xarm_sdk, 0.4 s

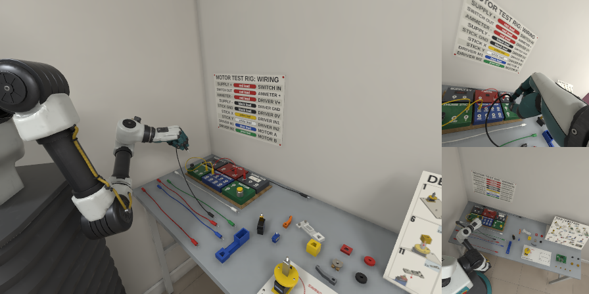R 349 -427 245, 29 -45 -84, 6 -87 49, 0, tips 15 36 124, 16 57 126, 6 44 68, -10 42 60, -22 40 55. Base. Camera -459 -511 580, 91 -7 -41, -11 -99 -7
arm.set_servo_cartesian([349.0, -426.7, 244.6, 149.8, -12.7, 11.5])
arm.set_gripper_position(0)
arm.move_thumb(15.0, 35.5, 124.4)
arm.move_index(15.8, 57.3, 126.1)
arm.move_middle(6.4, 43.6, 68.0)
arm.move_ring(-9.6, 41.6, 60.0)
arm.move_little(-21.6, 39.8, 54.9)
base.move(0.0, 0.0, 0.0)

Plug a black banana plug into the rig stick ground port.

arm.set_servo_cartesian([438.8, -442.5, 196.5, 159.9, -28.8, 8.3])
arm.move_thumb(17.0, 45.9, 121.4)
arm.move_index(17.7, 47.5, 123.3)
arm.move_middle(6.4, 43.6, 64.9)
arm.move_ring(-9.8, 42.6, 57.9)
arm.move_little(-21.6, 40.8, 52.9)
base.move(0.1, 0.0, 0.0)
